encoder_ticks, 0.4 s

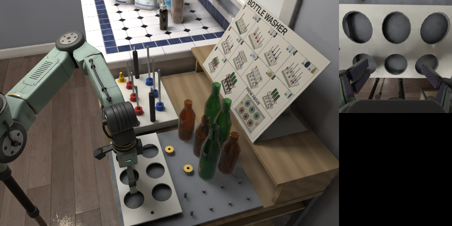R joints -57 98 83 137 -101 -89 -81, 543 -68 843, 0 0 -100, 1 -100 0, 120. Torso joints 615. Base. Camera 526 -566 1582, 20 68 -70, 96 -27 1
1396,3166,2990,3607,897,1037,1132,120,615,0,0,2048

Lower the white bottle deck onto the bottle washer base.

1399,3150,3025,3612,935,1051,1132,120,615,0,0,2048
